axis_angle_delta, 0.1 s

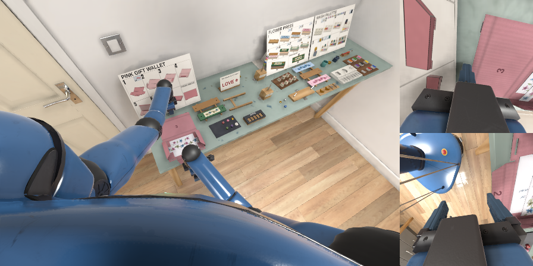R 310 98 33, -1 -1 -100, 82 57 -1, 94. L 639 326 33, 1 1 -100, -82 -57 -2, 0. Base. Head 13 61. Camera 94 15 844, 47 11 -87, 22 -97 0

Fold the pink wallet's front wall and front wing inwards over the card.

right position: 0.3 -0.2 -2.3; rotation: -0.11 0.09 0.99 0.5
left position: 0.1 -0.1 -1.6; rotation: -0.05 0.13 0.99 0.3
base: 0.0 0.0 0.0
head: -0.1 0.0
